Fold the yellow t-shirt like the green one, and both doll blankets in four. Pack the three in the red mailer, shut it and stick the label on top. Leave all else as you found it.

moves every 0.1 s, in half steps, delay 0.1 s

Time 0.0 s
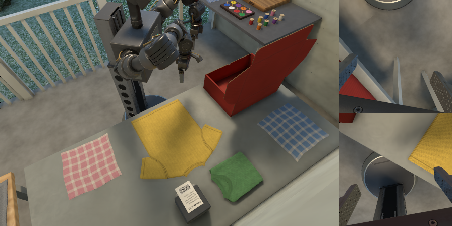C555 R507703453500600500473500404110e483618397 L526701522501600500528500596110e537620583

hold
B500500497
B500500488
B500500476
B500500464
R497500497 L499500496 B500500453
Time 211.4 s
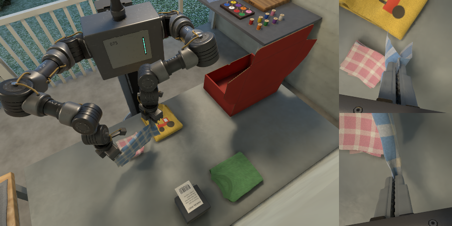C555 R426708334506600506575499433002e366621349 L463708375494600493575500434002e522620400

R506500536500480500500 L475500559500480500500
R509500539500480500500 L479500558500482500500
R512500534500484500500 L485500551502486501500
R510500526500490500500 L490500537502488501500
R507500513500494500500 L494500520
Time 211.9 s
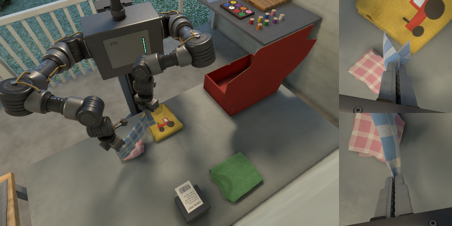C555 R428708343505600507584500445002e367620349 L458708389495600493584500445002e519620399

R503500505
hold
hold
hold
hold
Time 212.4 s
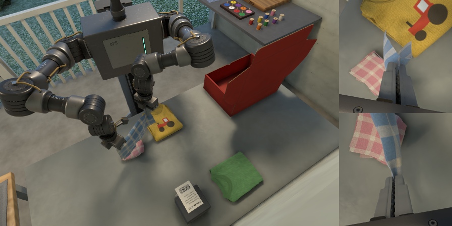C555 R428708344505600507585500447002e367620349 L457708390495600493585501447002e519620399

hold
hold
hold
hold
hold
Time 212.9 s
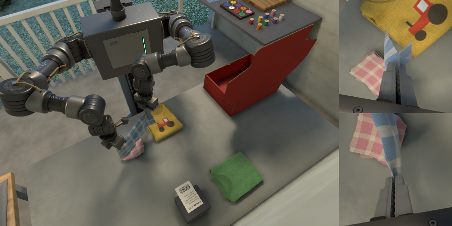C555 R428708344505600507585500447002e367620349 L457708390495600493585501447002e519620399

hold
hold
hold
hold
B500500497
B500500488
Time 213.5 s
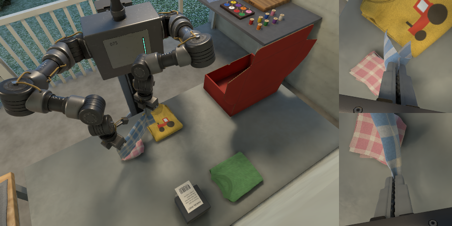C555 R428708344505600507585500447002e367620349 L457708390495600493585501447002e519620399

B500500475
R496500499 B500500462
R494500499 L496500501500500498500 B500500450
L496500501 B500500440
B500500431
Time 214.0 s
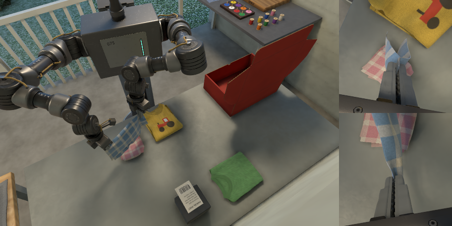C555 R411708345505600507577500437002e354620356 L446709387494600494577500437002e510620390

R499500502500502500500 L498498500 B500500426
B500500422
B500500422
R498498500 B500500422
B500500426
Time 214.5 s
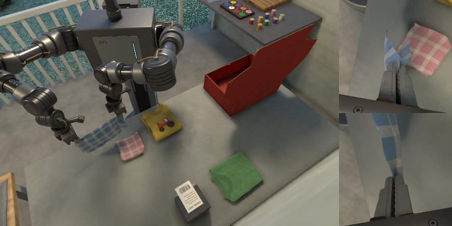C555 R374708355507600505557500418002e323620380 L419708385493600495557500418002e482620371

B500500432
B500500440
R504500499 B500500451
B500500462
L504500499 B500500475
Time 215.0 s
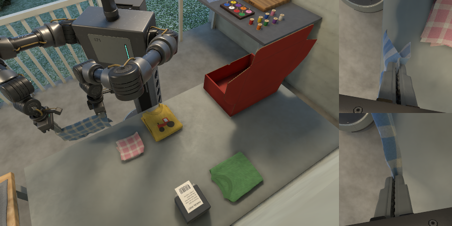C555 R348708369508600503537500407002e302620407 L399708389492600497538500407003e455620361

B500500488
R504498499 L504500499 B506500497
B520500501
B536500501
B548500501
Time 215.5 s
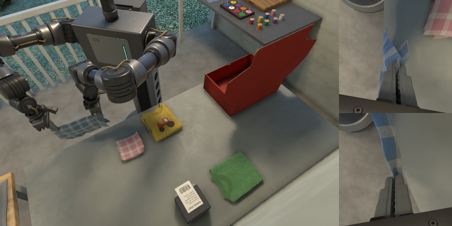C555 R344707368508600502534499406002e299620409 L395708386492600496535499406003e448620356

R495508489 B554500500
B556500500
B550500500
B539500501
B524500501
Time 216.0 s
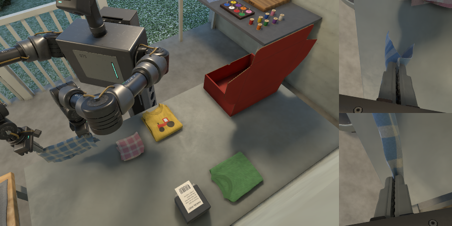C555 R335708340508600503534500406002e291620384 L387709359492600497535500406003e441620331

hold
hold
hold
hold
hold
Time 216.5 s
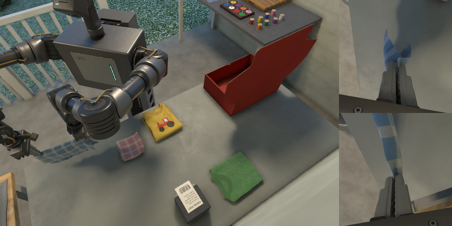C555 R335707337508600502534500406002e289620378 L386708356492600497535500406003e439620325

hold
hold
hold
hold
hold
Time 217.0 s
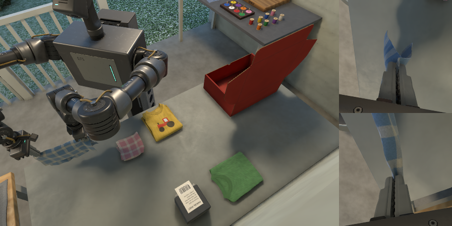C555 R335708337508600503534500406002e289620378 L386708356492600497535500406003e439620325

hold
hold
hold
hold
hold
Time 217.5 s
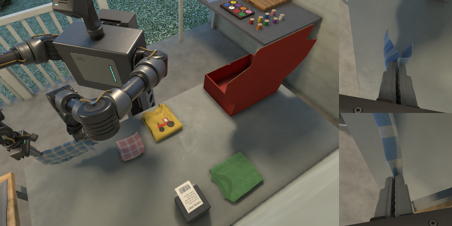C555 R335708337508600503534500406002e289620378 L386708356492600497535500406003e439620325

hold
hold
hold
hold
hold
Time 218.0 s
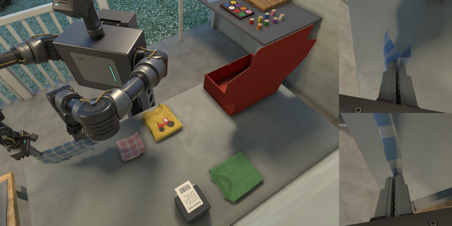C555 R335708337508600503534500406002e289620378 L386708356492600497535500406003e439620325

hold
hold
hold
hold
hold
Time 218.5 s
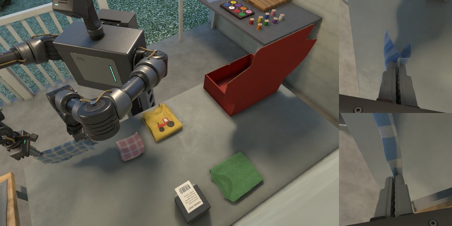C555 R335708337508600503534500406002e289620378 L386708356492600497535500406003e439620325

hold
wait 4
R500500502 L501500504
R498504517 L498502517e488488509
R496508534 L496508534e474478518
R491514551 L496512552e460484524
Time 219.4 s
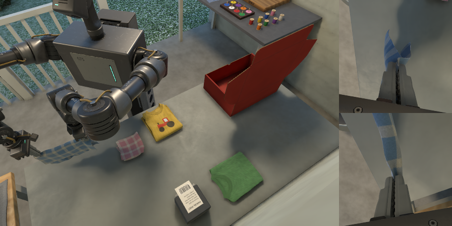C555 R335708338508600503534500406002e289620378 L386709357492600497535500406003e438619326

R491518560 L497516564
R493522557 L500520562
R497524548 L502522551
R498524537502500500500 L502522536
R500524527 L502522528e477528505
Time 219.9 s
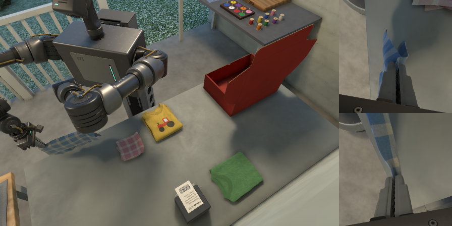C555 R333713351508600502534500406002e282624384 L385713370492600497535500406003e428619331

R500524516 L502522516502500501500
R501524506502500501500 L504522507504500501500
R506524490504500501500 L508524490507500503500
R511524475505500503500 L511526477509500504500
R514526464507500503500 L514528464511500504500
